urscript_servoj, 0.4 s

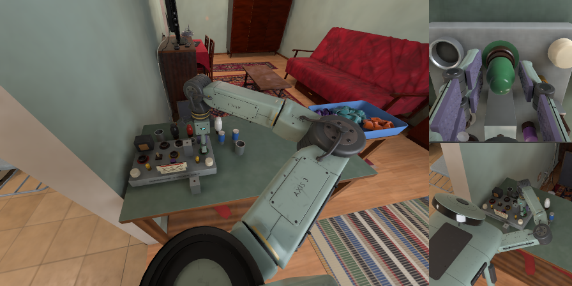R joints 64 103 -80 113 -74 94 -40, 664 -44 89, 0 0 -100, -100 0 0, 41. Torso joints 618. Base. Camera 236 -15 529, 69 -13 -71, -18 -98 0
servoj([1.1180, 1.8009, -1.4048, 1.9740, -1.2948, 1.6323, -0.6909])
rq_move(167)
set_torso([0.618])
set_base([0.000, 0.000, 0.0000])

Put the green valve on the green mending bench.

rq_move(215)
set_base([0.000, 0.000, 0.0001])
